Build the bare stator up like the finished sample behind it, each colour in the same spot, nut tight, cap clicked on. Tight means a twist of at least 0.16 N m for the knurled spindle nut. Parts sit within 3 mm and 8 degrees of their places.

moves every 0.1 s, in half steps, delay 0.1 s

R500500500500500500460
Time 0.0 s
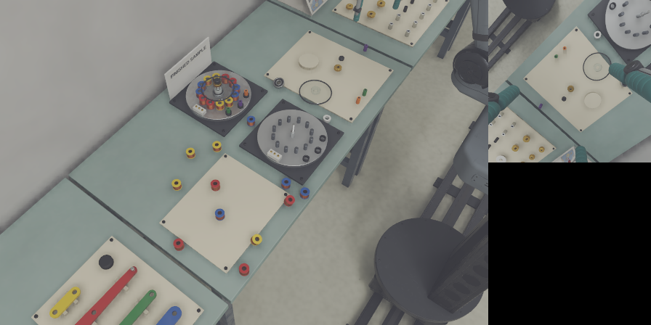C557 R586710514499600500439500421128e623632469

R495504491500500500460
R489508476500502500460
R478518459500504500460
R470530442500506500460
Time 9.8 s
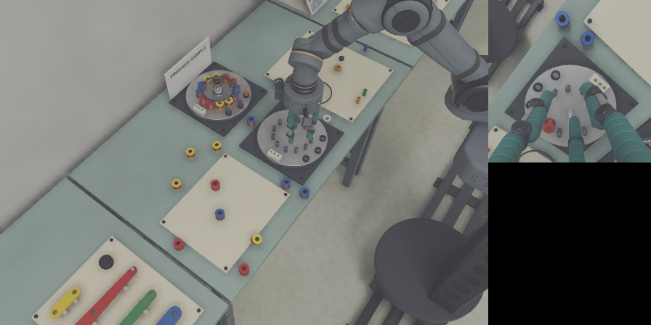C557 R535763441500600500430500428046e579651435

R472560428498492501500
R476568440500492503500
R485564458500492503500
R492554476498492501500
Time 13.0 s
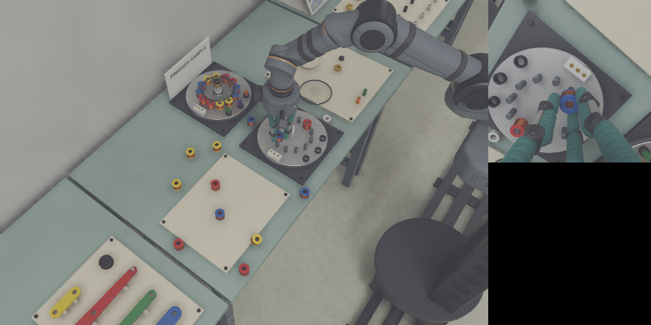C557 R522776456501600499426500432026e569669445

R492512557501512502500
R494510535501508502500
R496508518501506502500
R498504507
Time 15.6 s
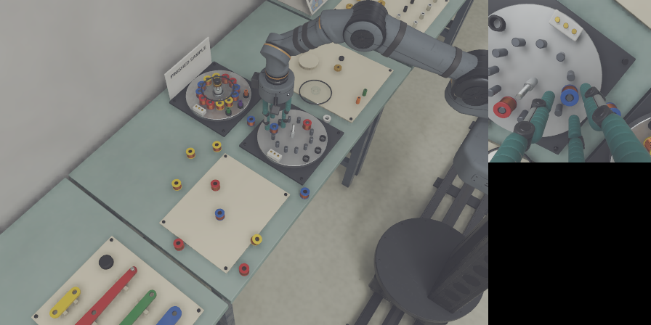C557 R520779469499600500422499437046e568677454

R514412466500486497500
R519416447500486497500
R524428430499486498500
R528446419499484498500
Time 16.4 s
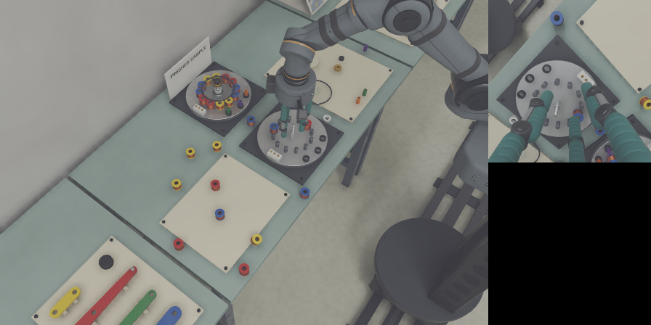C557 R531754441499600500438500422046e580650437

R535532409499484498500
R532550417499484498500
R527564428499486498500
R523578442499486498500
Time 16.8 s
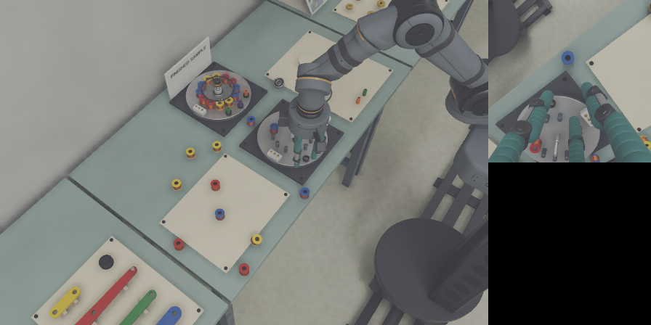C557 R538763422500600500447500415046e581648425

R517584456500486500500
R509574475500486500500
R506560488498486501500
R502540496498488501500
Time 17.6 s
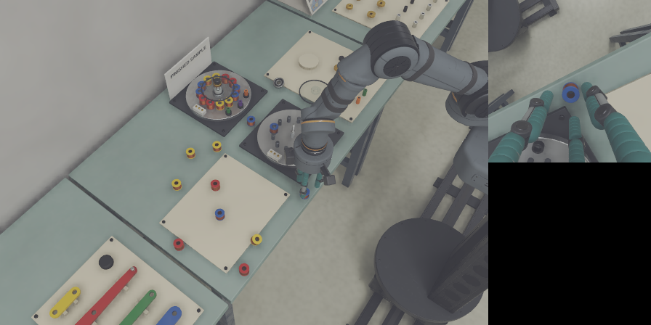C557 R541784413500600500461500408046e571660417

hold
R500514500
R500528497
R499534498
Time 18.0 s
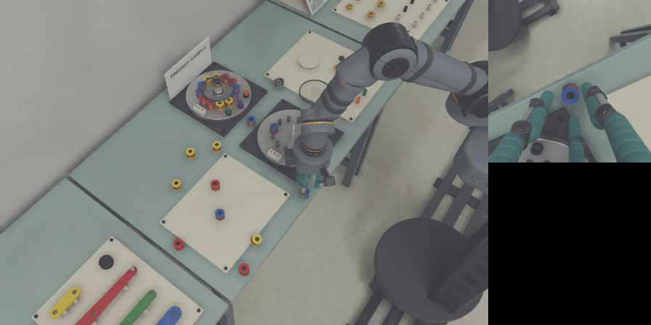C557 R541786413500600500462500408046e571661417

R499532498500500500471
R500522500
hold
R500502500
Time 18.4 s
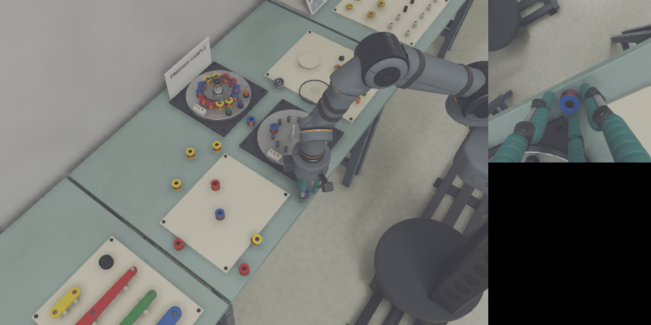C557 R541792413501600500462500408038e568666416

hold
hold
hold
hold
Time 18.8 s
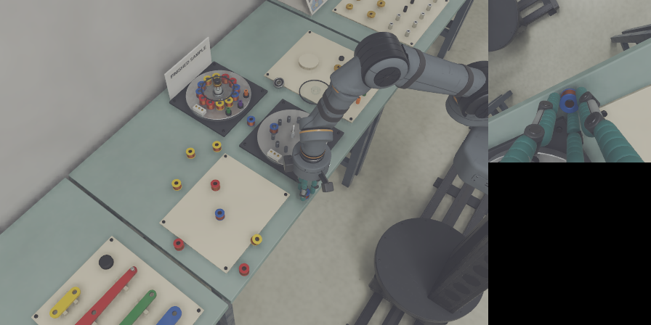C557 R541792413500600500462500408027e568667416

R500492500
R500480503
R495468514
R488460527
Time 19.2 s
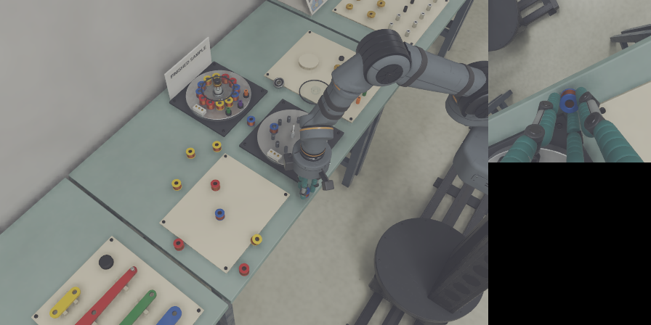C557 R541789413500600500462500408026e569665416

R475458550
R469462570
R463468582
R459474588
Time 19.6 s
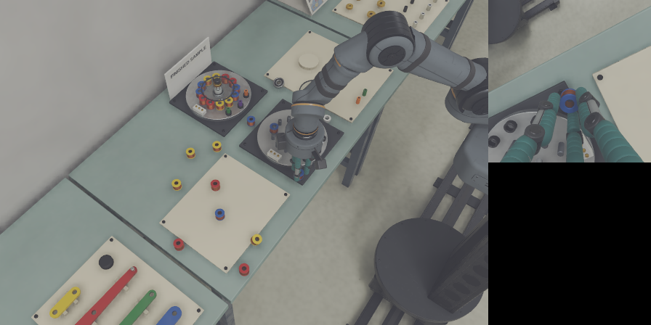C557 R535780425500600500462500408026e571660424

R459482590
R459490590
R459496590
R461500589
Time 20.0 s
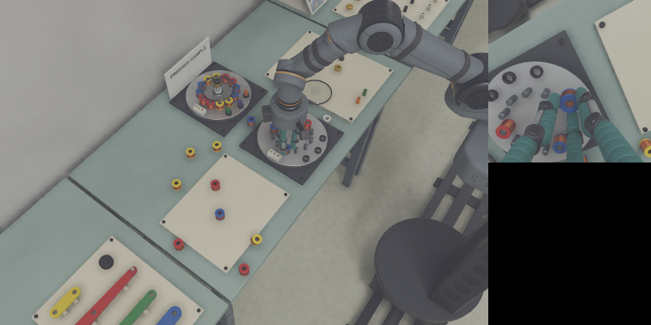C557 R526777445501600500462500408026e570664438

R467506574
R473510557
R483510534
R491508517
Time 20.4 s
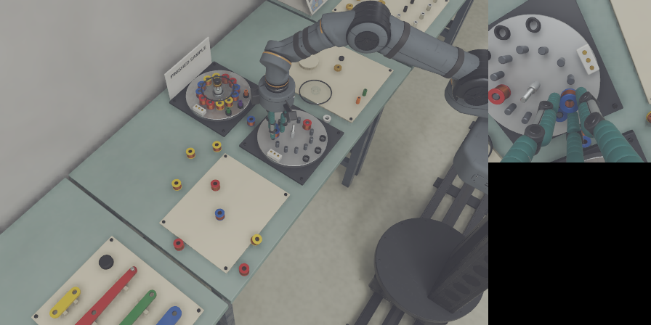C557 R520778460501600500462500408026e568673448

hold
R500500503
hold
hold
R500504500
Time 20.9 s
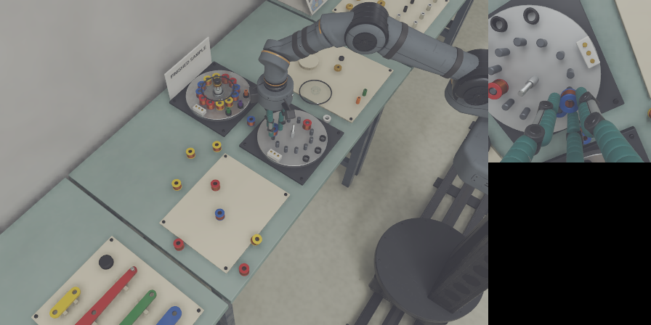C557 R519779462500600500462500408026e568675450

R500510500
R500516500
R500518500
R500522500
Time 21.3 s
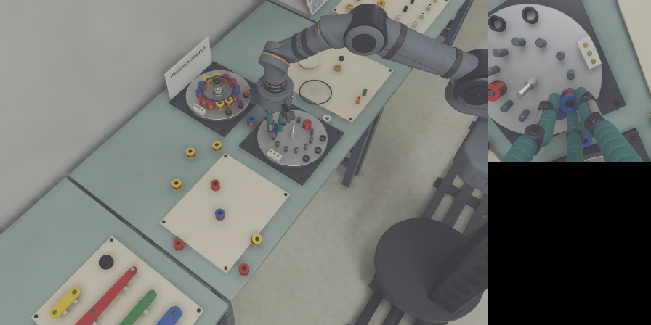C557 R519781462500600500462500408026e567676450

R502524499
R500520500
R500514500500500500515
R500508500500500500509
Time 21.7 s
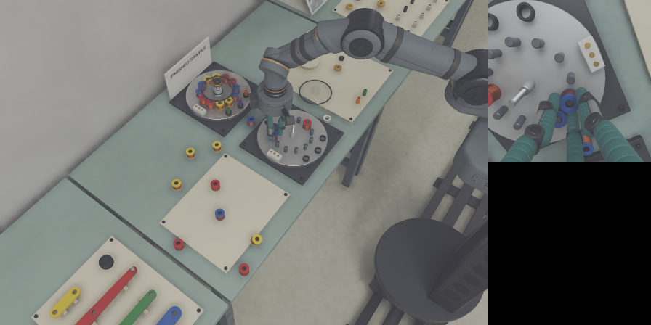C557 R519786462500600500462500408026e566679450

hold
hold
hold
hold
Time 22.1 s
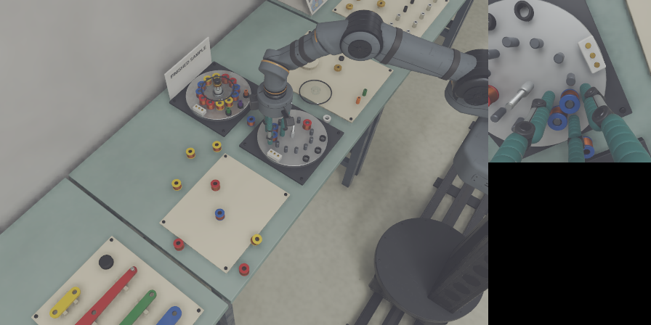C557 R519787462500600500462500408041e566680450

hold
hold
hold
hold
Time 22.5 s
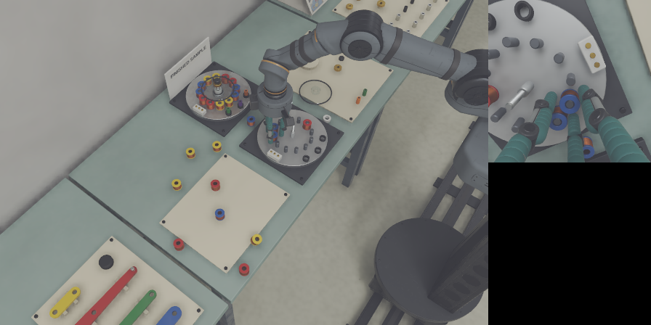C557 R519787462500600500462500408035e566680450

R500492500
R500482500
R500470500
R500468500
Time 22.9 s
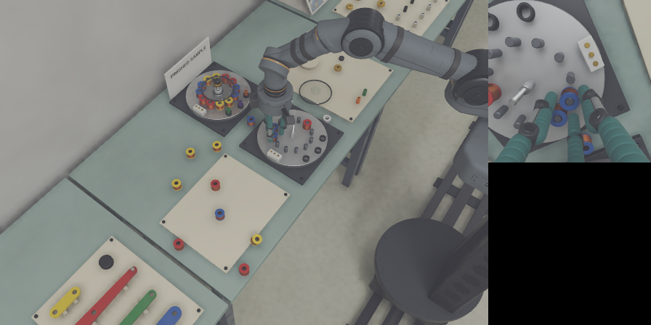C557 R519784462500600500462500408035e567679450

R500478500
hold
hold
hold
B500501500
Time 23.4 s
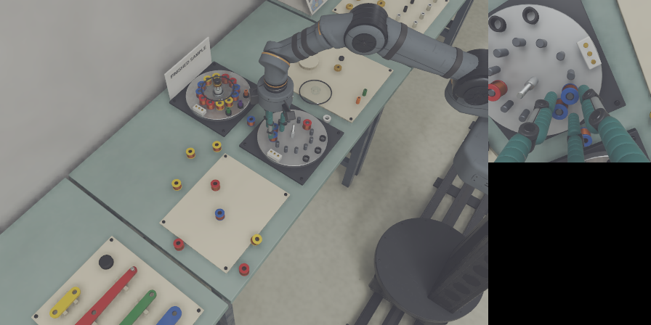C557 R519780462500600500462500408035e567675450

B500508500
B500520500
B500534500
B500547500
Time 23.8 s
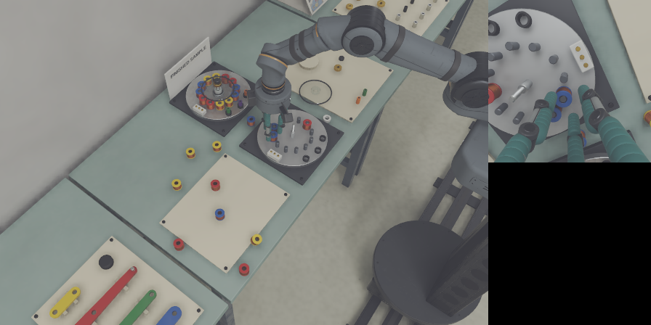C557 R516780458500600500462500408035e565676447

B500555500
B500559500
B500559500
B500555500
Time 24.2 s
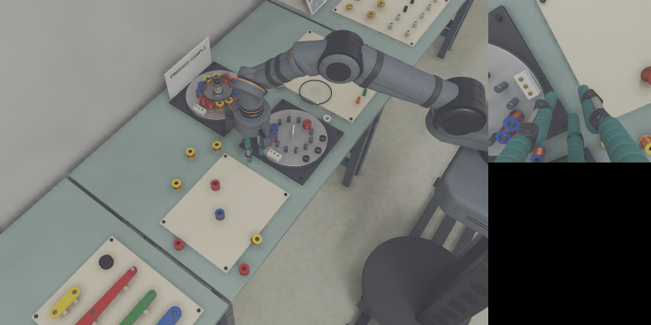C557 R501780438500600500462500408035e551676429

B500547500
B500536500
B500523500
hold
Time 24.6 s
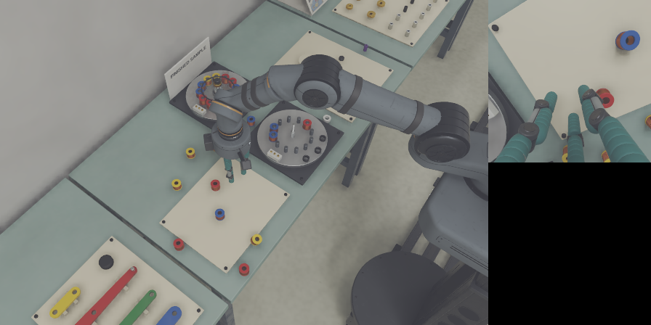C557 R489780422501600500462501408035e538676412

hold
hold
hold
hold
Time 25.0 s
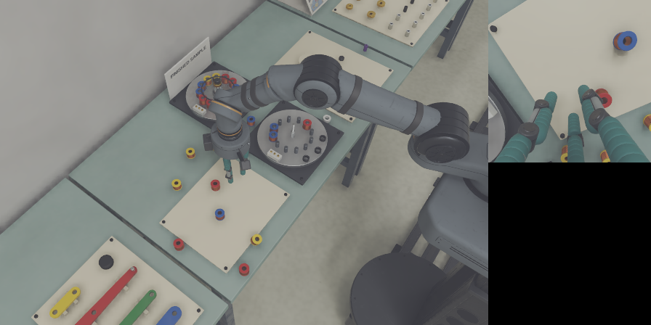C557 R489780423500600500462500408035e537676410

hold
hold
hold
hold
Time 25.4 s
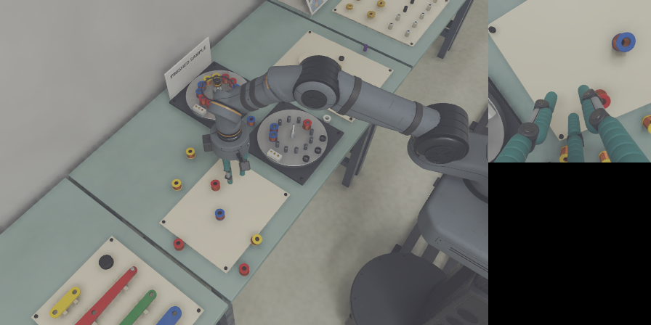C557 R489780422500600500462500408035e537676410

hold
R487500500503500510511
R470498501504500522500
R452496500505500529500
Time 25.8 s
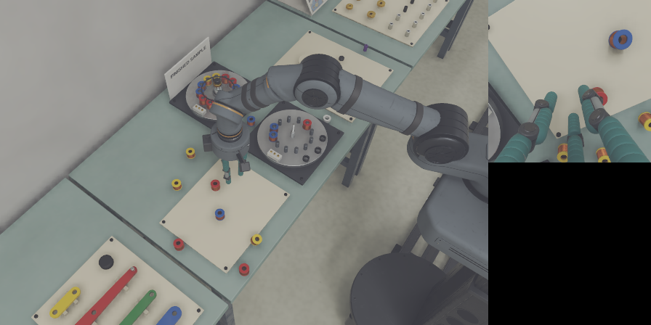C557 R486780422495600501462499408037e537674410

R436496499506500533500
R425496498507500535500
R418496498507500535500
R416498500505500529500
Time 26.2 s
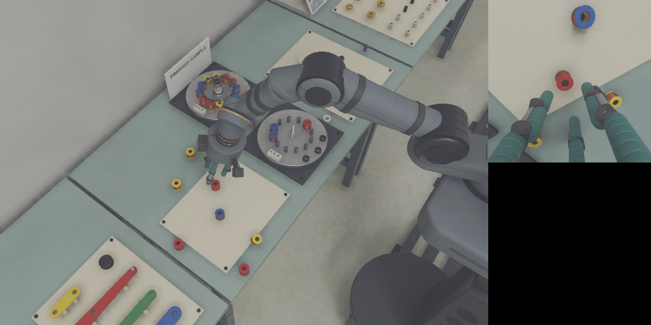C557 R472779422471595506463495407046e538671408

R416500500503500520500
R416504500
R420508499501500504500
R436510499
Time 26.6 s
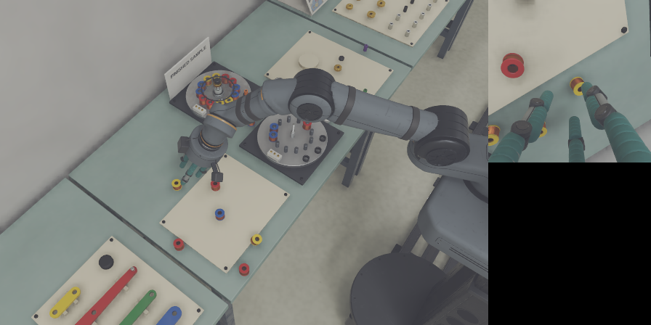C557 R454780422460591508463492407046e534681406

R452510500
R468508502
R481508502
R490506500
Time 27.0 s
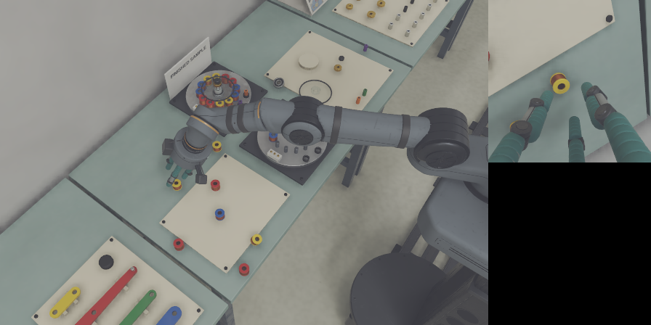C557 R445781422460591508463492407046e532700405

hold
hold
hold
hold
R499502498
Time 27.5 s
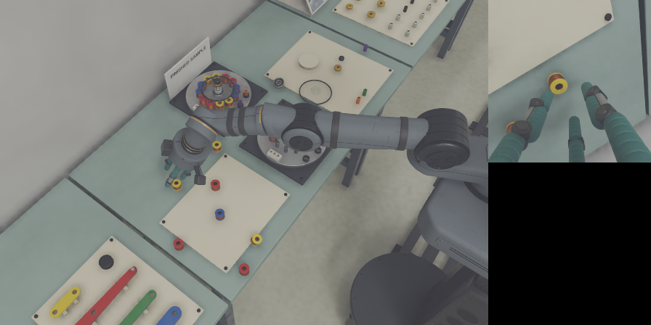C557 R445782422459591508463492407046e532705404

R502512499
R504522499e501498492
R504526499e501490492
R505526496501500502500e498494491
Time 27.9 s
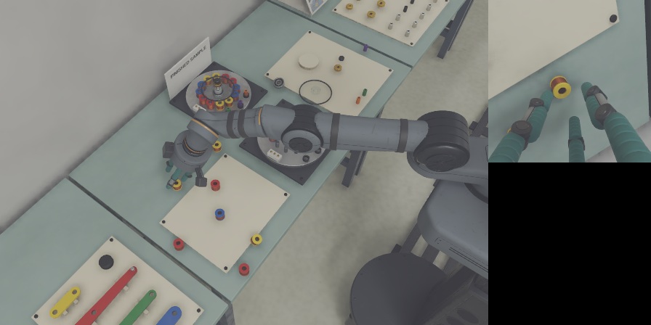C557 R445785422459591508463492407046e532706404

R503528498e500518497
R501530502501500502471e505546503
R501524502500500500500e507546505
R498510501e505526503
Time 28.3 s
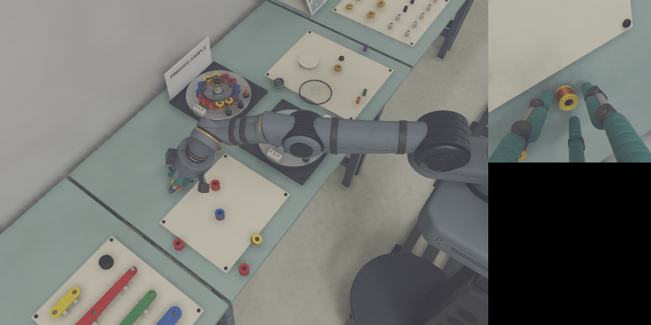C557 R446792421459591509463492407045e532710403

Re501512502
hold
hold
hold
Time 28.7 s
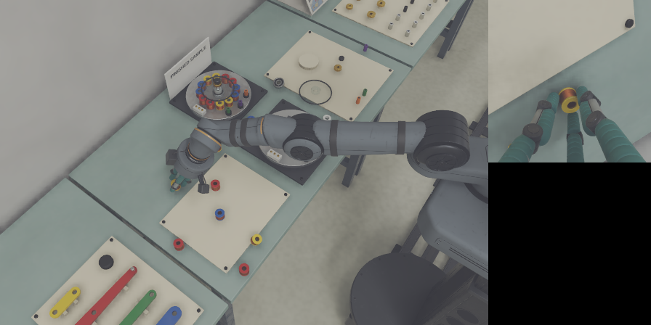C557 R446792421458591508463492407029e533714404

hold
hold
R499492498e495478497
R500482500e492450493
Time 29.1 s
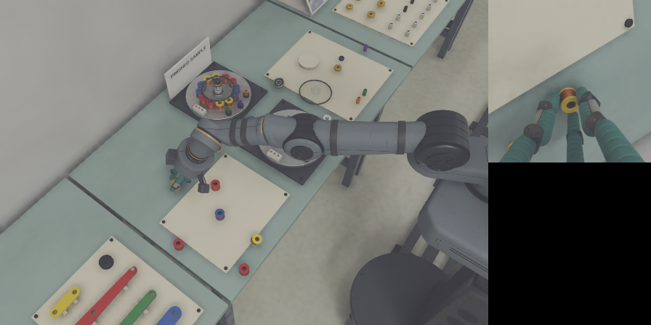C557 R446792421458591508463492407028e533713404

R514472505e493416491
R532462508
R553458512
R572462517
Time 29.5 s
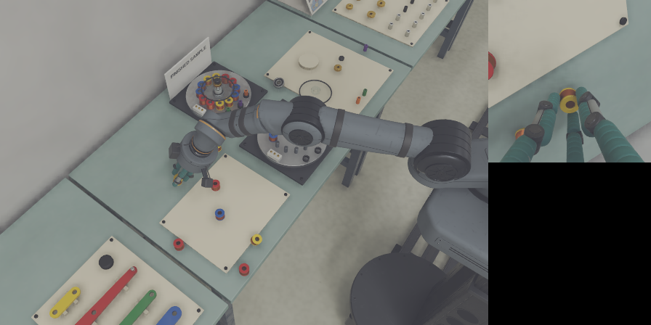C557 R449785423457590508464491407027e532697402

R587470523
R597476526
R601482528
R603486528e546446517
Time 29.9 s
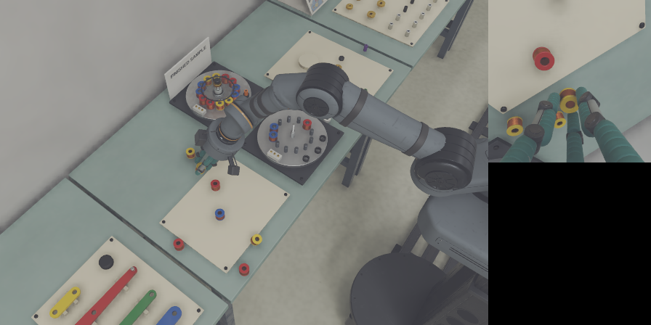C557 R468778428457590509463492407027e539674404

R605490527e555464508
R607494526
R607498526
R605500527
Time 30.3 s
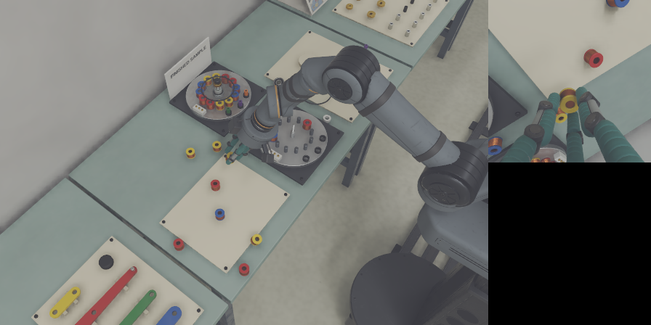C557 R491775435457590509463492407027e551665405

R602502527498500497500
R602504527
R601506528
R601508528
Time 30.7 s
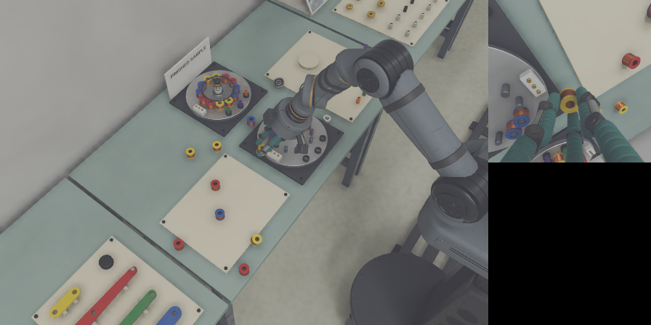C557 R513775442458590509463492407027e566663407

R598508528
R598510528
R585512525
R569512520
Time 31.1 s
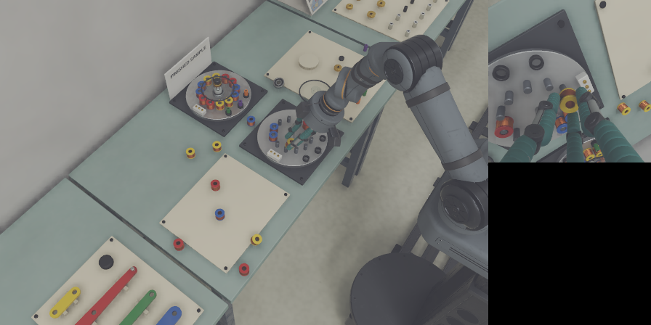C557 R535777448458590509463492407027e581663410

R545510513
R526508507
R512506503
R506502501
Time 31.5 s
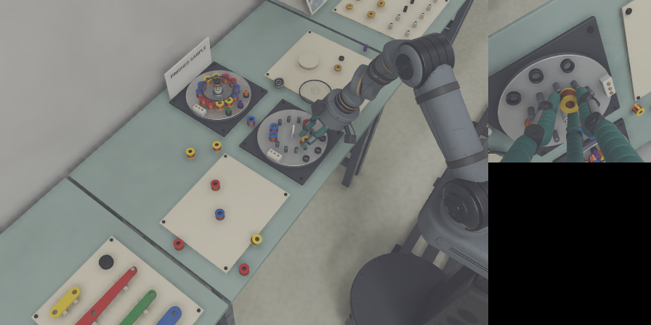C557 R544779451459591509463492407027e588664413

hold
hold
R500500500499500498500
R498502501498500491500
R497504502498500481500
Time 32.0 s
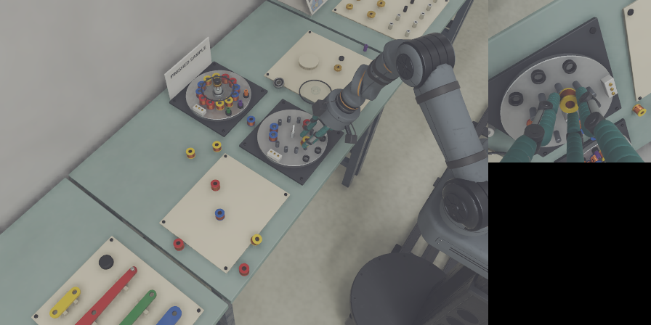C557 R544779451459591508463492407027e588664414

R497504505497500477500
R497502505496500475500
R498502504496500475500
R501502504496500478500
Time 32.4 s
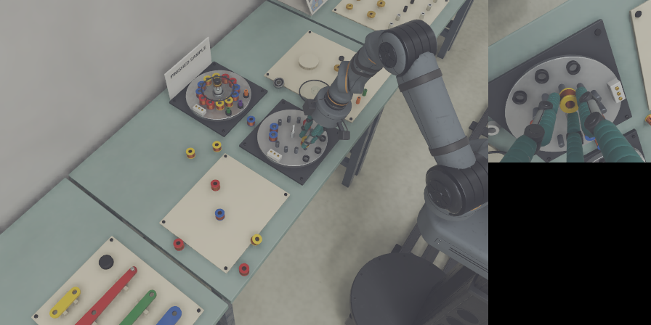C557 R544780451474596506462496408027e578659419

R501510502497500487500
R500516500
R500522497
R499524498501500502500
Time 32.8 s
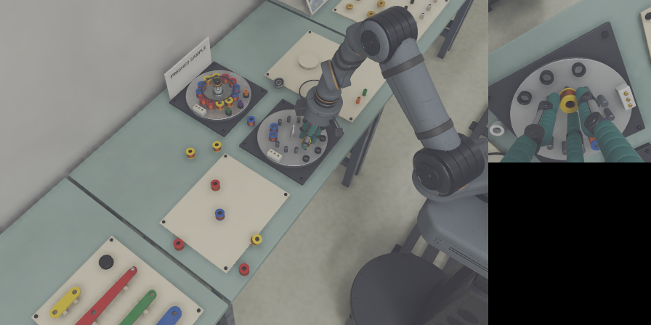C557 R544782452485599504462498408027e571658425

R499520498
R499514498500500500514
R500506500500500500508
hold
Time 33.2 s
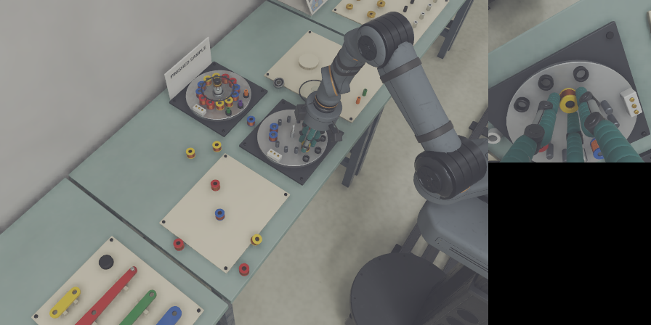C557 R544786452485599505462499408027e570661425

hold
hold
hold
hold
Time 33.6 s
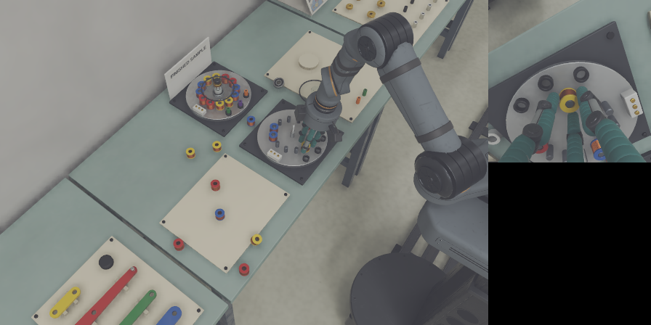C557 R544787452485599505462499408033e570662425

hold
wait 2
R500494500
R500488500
R500480500
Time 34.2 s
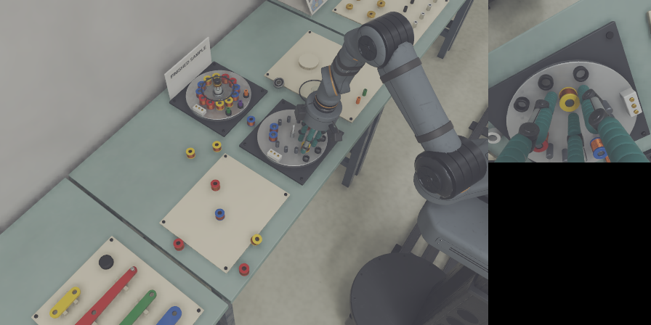C557 R544786452484599505462499408035e570661425

R498474497500500500511
R488472479499494498500
R477474454500490497500
R463480430501486494500
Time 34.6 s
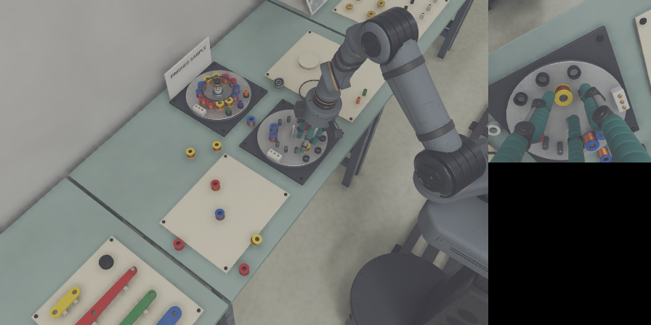C557 R543780449485599504464499407045e570657423

R454486412501484494500
R452492406499484496500
R451498404498484494500
R450502404498484494500
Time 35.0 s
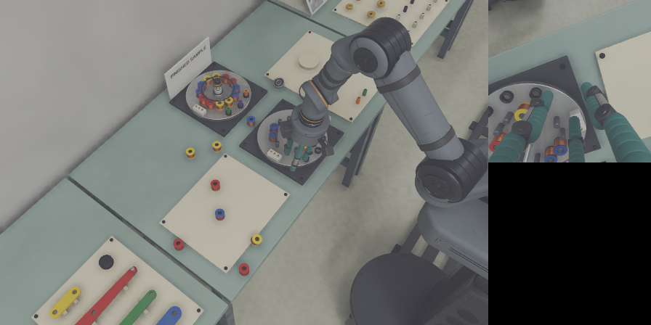C557 R533777430488599503475500403046e563653410

R449504405499482496500
R449506405499482496500
R452508406499484496500
R452508406499484496500
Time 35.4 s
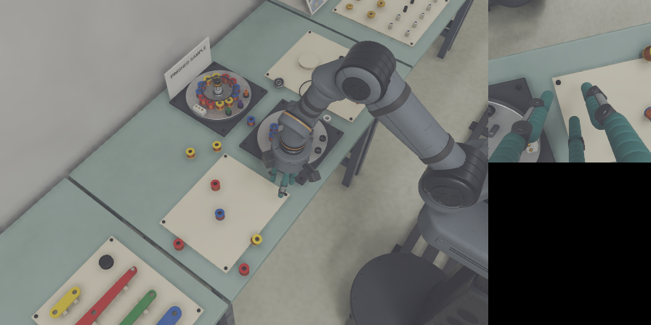C557 R522778408492600501488501401046e554654396

R452510406499484496500
R450514407499484496500
R453516410499484496500
R459516425499484496500
